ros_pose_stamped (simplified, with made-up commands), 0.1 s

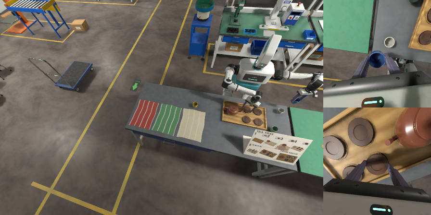R 427 4 840, 0 0 -100, -56 -83 0, 82. L 314 402 977, 0 0 -100, 30 -95 0, 56. Base. Camera 1430 -566 2284, -48 -21 -85, -28 96 -8
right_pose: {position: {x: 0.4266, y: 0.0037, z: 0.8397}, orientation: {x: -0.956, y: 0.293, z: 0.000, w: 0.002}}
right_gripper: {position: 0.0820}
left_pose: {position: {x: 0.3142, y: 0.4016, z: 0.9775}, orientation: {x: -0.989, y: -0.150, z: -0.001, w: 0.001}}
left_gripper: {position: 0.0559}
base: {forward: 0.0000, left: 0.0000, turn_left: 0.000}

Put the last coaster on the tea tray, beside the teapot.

right_pose: {position: {x: 0.4258, y: 0.0031, z: 0.8370}, orientation: {x: -0.956, y: 0.293, z: 0.000, w: 0.002}}
right_gripper: {position: 0.0665}
left_pose: {position: {x: 0.3142, y: 0.4015, z: 0.9777}, orientation: {x: -0.989, y: -0.150, z: -0.001, w: 0.001}}
left_gripper: {position: 0.0397}
